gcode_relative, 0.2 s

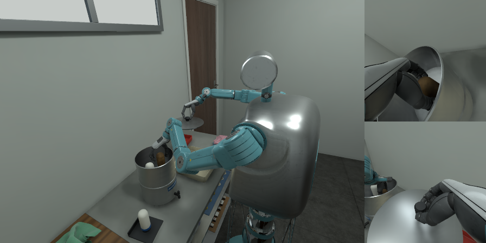R 570 -178 370, -16 58 -80, 92 37 9, 22, tips 15 27 124, 21 67 125, 4 60 125. L 567 129 234, 1 1 -100, -52 -85 -1, 58, tips 15 -10 124, 21 -83 125, 4 -83 126. Base. Camera -117 722 851, 58 -71 -41, -79 -60 -9

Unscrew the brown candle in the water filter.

T1 G91 G1 X0.0 Y0.0 Z0.0 A0.0 B0.0 C0.0 S7.1
T2 G91 G1 X0.0 Y0.1 Z-0.8 A-0.3 B0.0 C-23.1 S57.7
